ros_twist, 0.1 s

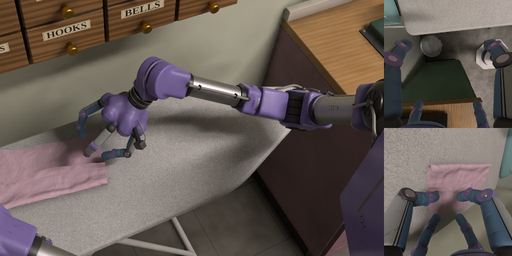R 668 -383 943, 57 21 -79, 77 -48 43, 60, tips 0 -40 179, 40 0 179, 0 40 179, -40 0 179. L 762 62 1087, 0 0 -100, -38 -92 0, 195, tips 0 110 179, 110 0 179, 0 -110 179, -110 0 179. Camera 521 398 2136, -7 -58 -81, -100 -1 9

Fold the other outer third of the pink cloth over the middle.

right_twist: {linear: {x: 0.053, y: -0.106, z: -0.019}, angular: {x: 0.00, y: 0.00, z: 0.00}}
right_gripper: {position: 0.060}
right_thumb: {thumb_x: 0.000, thumb_y: 0.000, thumb_z: 0.000}
right_index: {index_x: 0.000, index_y: 0.000, index_z: 0.000}
right_middle: {middle_x: 0.000, middle_y: 0.000, middle_z: 0.000}
right_ring: {ring_x: 0.000, ring_y: 0.000, ring_z: 0.000}
left_twist: {linear: {x: 0.000, y: 0.000, z: 0.000}, angular: {x: 0.00, y: 0.00, z: 0.00}}
left_gripper: {position: 0.195}
left_thumb: {thumb_x: 0.000, thumb_y: 0.000, thumb_z: 0.000}
left_index: {index_x: 0.000, index_y: 0.000, index_z: 0.000}
left_middle: {middle_x: 0.000, middle_y: 0.000, middle_z: 0.000}
left_ring: {ring_x: 0.000, ring_y: 0.000, ring_z: 0.000}
